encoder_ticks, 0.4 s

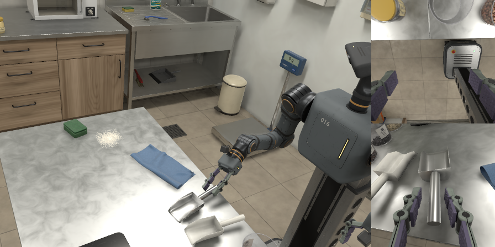R joints -28 16 140 21 -49 10, 459 -173 44, 83 27 -48, 17 -95 -25, 38. L joints 0 138 117 134 -71 19, 401 337 238, 0 0 -100, 0 -100 0, 106. Torso joints 692. Camera 1118 483 900, -50 -67 -54, -84 52 14
1729,2229,3641,2288,1488,2159,38,2051,3613,3378,3577,1243,2263,106,692

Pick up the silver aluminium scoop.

1700,2243,3637,2288,1522,2161,38,2050,3614,3378,3578,1244,2262,106,692
